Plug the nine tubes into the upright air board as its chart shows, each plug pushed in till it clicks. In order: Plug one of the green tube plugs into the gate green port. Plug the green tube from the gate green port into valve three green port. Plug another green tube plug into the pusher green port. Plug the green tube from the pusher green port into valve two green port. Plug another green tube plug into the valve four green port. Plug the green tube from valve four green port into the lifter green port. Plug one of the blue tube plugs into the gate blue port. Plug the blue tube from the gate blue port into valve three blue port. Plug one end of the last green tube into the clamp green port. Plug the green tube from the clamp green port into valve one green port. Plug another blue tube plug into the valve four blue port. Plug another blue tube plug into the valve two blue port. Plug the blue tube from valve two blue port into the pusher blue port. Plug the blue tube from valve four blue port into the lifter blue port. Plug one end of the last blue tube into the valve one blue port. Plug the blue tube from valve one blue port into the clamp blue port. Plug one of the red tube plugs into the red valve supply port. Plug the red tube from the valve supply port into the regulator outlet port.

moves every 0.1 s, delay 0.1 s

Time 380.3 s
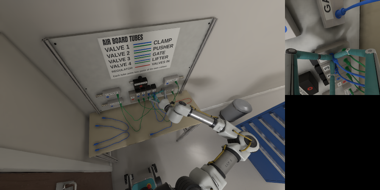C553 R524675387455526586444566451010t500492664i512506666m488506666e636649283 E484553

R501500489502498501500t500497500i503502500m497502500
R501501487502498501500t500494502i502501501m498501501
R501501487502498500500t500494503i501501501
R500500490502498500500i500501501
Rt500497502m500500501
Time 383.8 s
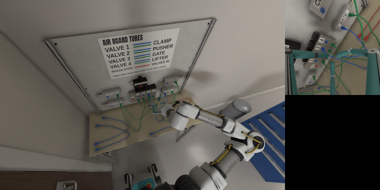C553 R532668359477559578517581444024t500482668i516509667m484509668e634639283 E484553

R511505480494506498500t500505500i496497500m504497500
R516510478491510497500t500505500m504497500
R518514482488513497500t500502499i498499499m502499499
R518517488486515498500t500505497i495497497m505497497e494492505
R519519491484517498500t500501500i499500500m501500500
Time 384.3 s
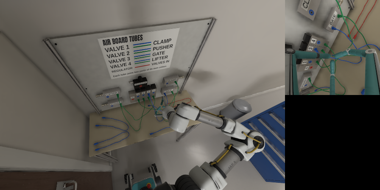C553 R538672353487567573512574434014t500487667i512506667m488506667e633638284 E484553

R519520492484517498500t500500501
R519520492484517499500
R519520492484517500500
R519520492484517501500
R519520492484516501500
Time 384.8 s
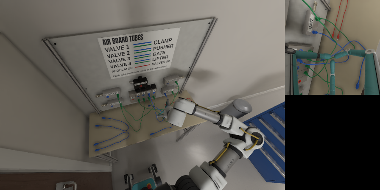C553 R548681348503582557495557418012t500488667i511506667m489506667e630634286 E484553

R519520492485516502500
R519520492485516503500
R519520492485517504500
R519520492485517504500
R519520492485516505500
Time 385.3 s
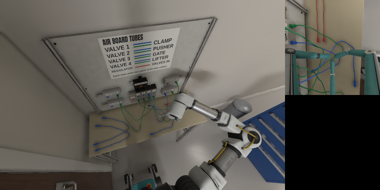C553 R556691344511593536473538411012t500488667i511506667m489506667e630636287 E484553

R519520492485516506500
R519520492486516506500
R519520492486517507500
R518520492487517507500
R519520492487516508500
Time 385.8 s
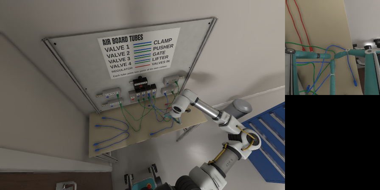C553 R564700340508599514450516415012t500488667i511506667m489506667e633642285 E484553

R518519493488515508500
R513514495492511506500
R507507496
hold
hold
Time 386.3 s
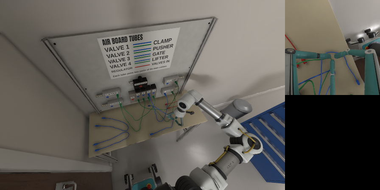C553 R569706337501600500436500423012t500488667i511506667m489506667e636647281 E484553

hold
R499498499500500500500
R498504499500501501500
R498515499500503501500
R498524499500504500500
R498527500500504500500
R498524500500503500500e502503499
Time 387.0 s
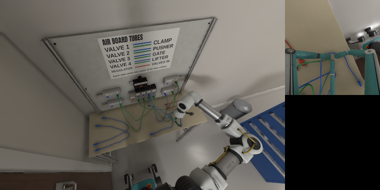C553 R569711337500600500434500425012t500488667i511506667m489506667e637648280 E484553

R498520499
R498517499
R499514499500501500500
R499511499
hold
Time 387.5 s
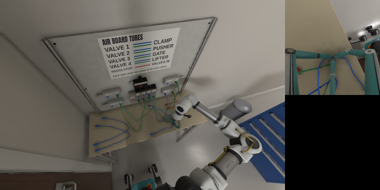C553 R569719337500600499432500427012t500488667i511506667m489506667e637649280 E484553

hold
hold
hold
Rt500505500i496498500m504498500
hold
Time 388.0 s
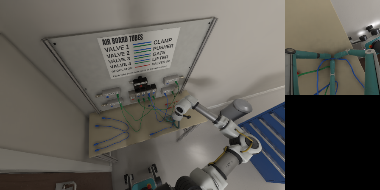C553 R569721337500600499431499427012t500488667i511506667m489506667e637649280 E484553

Rt500505500i496498500m504498500
Rt500505500i496497500m504497500
Rt500505500i496497500m504497500
Rt500506499i496497500m505496499
Rt500501499i495497500m501498499
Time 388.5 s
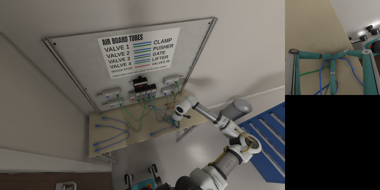C553 R569721337500600499431499427002t500494669i507503668m493505669e637649280 E484553

Ri494497499
Rt500503498i498499498m502498498
Rt500506497i496498496m506496496
Rt500508496i494497495m509495495
Rm508495495
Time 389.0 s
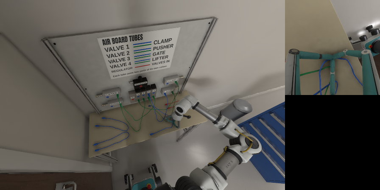C553 R569721337500600499431499427001t500494668i505503668m492505669e637649280 E484553

Rm508495495
hold
hold
hold
hold
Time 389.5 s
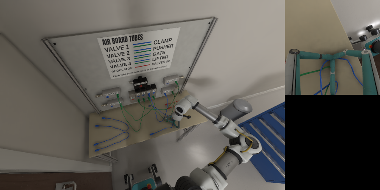C553 R569721337500600499431499427001t500495668i505503668m492505669e637649280 E484553

hold
R499492499
R499484499
R499477499501500500500
R499472498502499500500
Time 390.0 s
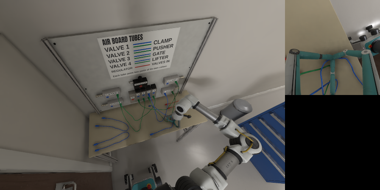C553 R569718337500600499431500427001t500495668i505503668m492505669e637649280 E484553

R497465499503498501500
R496458500505497501500
R495453500506496501500
R494449501507495501500
R493448501507495502500e499488497
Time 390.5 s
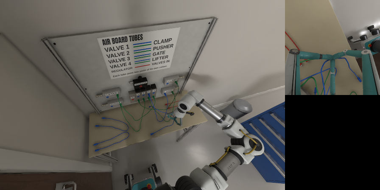C553 R567703338498600505434503425001t500495668i505503668m492505669e637647280 E484553

R491448502508495502500
R490449504508494501500
R487449507508493501500
R485450509508492500500
R483451510508492500500
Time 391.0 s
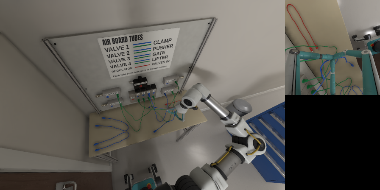C553 R563683341495599516440510420001t500495668i505503668m493505669e636641281 E484553

R483451510509492500500
R483452511509492501500
R482453512509492501500e488480508
R480456514508493500500e487479509
R477461516507493500500e484478511
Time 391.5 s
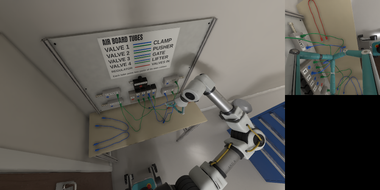C553 R556663347492596527450519416000t500495668i505503668m493505668e631633285 E484553

R475465518507493499500
R474468519506493499500
R473469519506493499500
R473470520506493499500
R473471520506494499500
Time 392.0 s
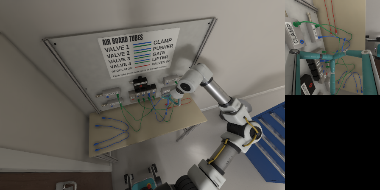C553 R546650355490594534459527413000t500495668i505503668m493505668e622624291 E484553

R473471520506494499500
R474472519506494499500
R481479513
R489488506503497500500
hold
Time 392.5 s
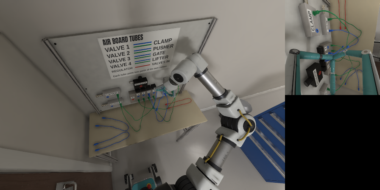C553 R537639363488591539466534412000t500495668i505503668m493505668e613616296 E484553

hold
hold
hold
hold
R498492499
R497485500
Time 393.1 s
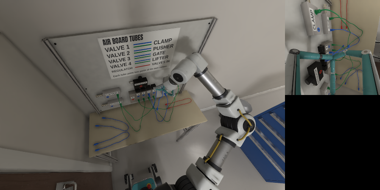C553 R536639364488591540467534412000t500495668i505503668m493505668e612616297 E484553

R496479501
R495478501
R495478501
R495477501e490488500
R495475500
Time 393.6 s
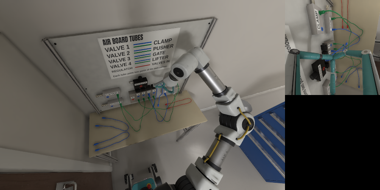C553 R535632365487591540467534412000t500495668i505503668m493505668e609613297 E484553

R496473500
R497471499
R497469499
R498467498
R497465498
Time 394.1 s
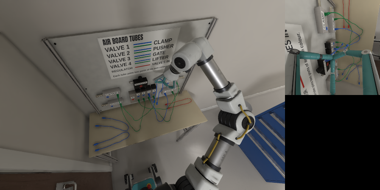C553 R534621365487591540467534412000t500495668i505503668m493505668e604607297 E484553

R498465497
R498467497
R498476497
hold
hold
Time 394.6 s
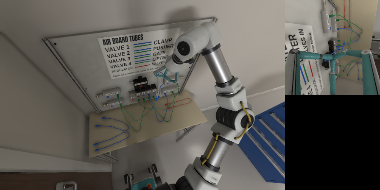C553 R533609365487591540467534412000t500495668i505503668m493505668e597600296 E484553

hold
hold
hold
hold
hold
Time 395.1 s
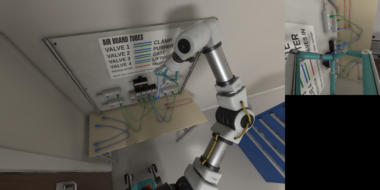C553 R533607365488591540467534412000t500495668i505503668m493505668e597599296 E484553

hold
hold
hold
hold
hold
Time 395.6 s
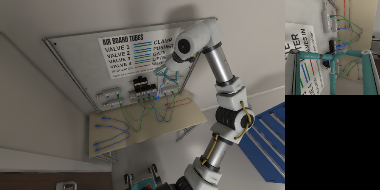C553 R533607365488591540467534412000t500495668i505503668m493505668e597600296 E484553

hold
R496499488
R493500477499500500500
R490501467
R488501464
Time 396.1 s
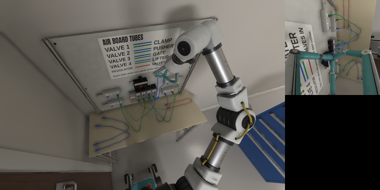C553 R532608361488591540467534412000t500495668i505503668m493505668e597600295 E484553

R487503464499500500500e507499495
R485505464498500499500e506499495
R483508464e505499496
R482511464
R480514464498500500500
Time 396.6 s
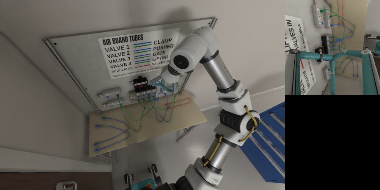C553 R527610347488591539467533412000t500495668i505503668m493505668e600599294 E484553

R480515464498500500500
R479515464
R479515465498500500500
R479516466498500499500
R481518469498500499500
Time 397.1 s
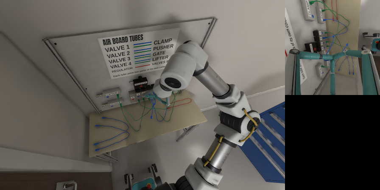C553 R519617333489592537467532411000t500495668i505503668m493505668e600599293 E484553

R484521474498500499500
R487523480498500500500
R489525484498500500500
R490526486498500500500e504508504
R490527487498500500500e504508504
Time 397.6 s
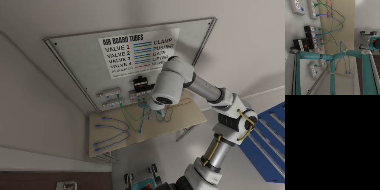C553 R513627324490593535467530411000t500495668i505503668m493505668e599600295 E484553

R490527488498500500500e504508504
R491526489
R492525491498500500500
R495522493
R496520495
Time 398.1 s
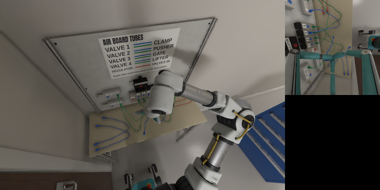C553 R510638320490594533467528410000t500495668i505503668m493505668e599602296 E484553

R498518497
R499516497
R499511498
hold
hold
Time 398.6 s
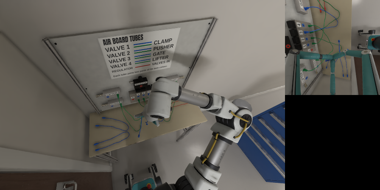C553 R510645319490594532467528410000t500495668i505503668m493505668e600605298 E484553

hold
hold
hold
hold
hold
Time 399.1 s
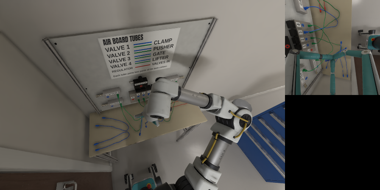C553 R510645319490594532467527410000t500495668i505503668m493505668e601605298 E484553

hold
hold
hold
hold
hold
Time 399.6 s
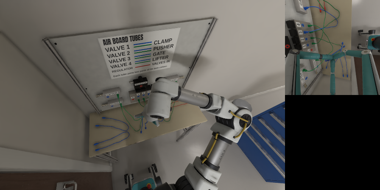C553 R510645319490594532467527410000t500495668i505503668m493505668e601605298 E484553

hold
hold
hold
hold
hold
